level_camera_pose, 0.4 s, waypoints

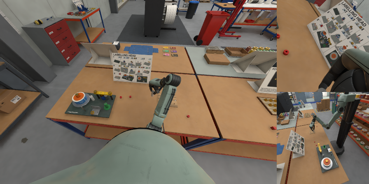R 125 616 488, 1 100 1, -53 -1 85, 8, tips 19 38 148, 21 75 150, 9 54 76, -13 52 67. Base. Head 7 52. Camera 769, 0 79 62, 100 0 0
R531654372501600501447499585008t500500500i500500500m500500500r500500500 B500500500 E500500

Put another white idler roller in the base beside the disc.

R493651365500600501447499585000t503515496i502485496
